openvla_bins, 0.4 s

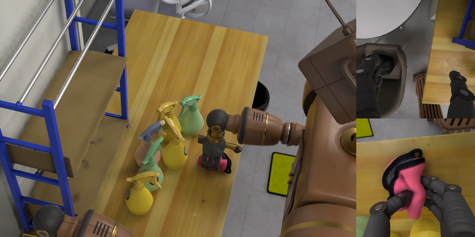R 120 156 1990, -4 64 77, -26 74 -63, 12, tips 0 -13 143, 23 13 145, 0 17 147, -23 12 145. L -318 395 1505, -4 65 76, 25 -73 63, 126, tips 0 76 145, 23 -74 147, 0 -74 147, -23 -74 147. Camera 1640, 4 -64 -76

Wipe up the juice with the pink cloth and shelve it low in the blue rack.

122 142 115 128 128 128 0 128 128 128 128 128 128 128 128 128 128 128 128 128 128 128 128 128 128 255 128 128 128 128 128 128 128 128 128 128 128 128
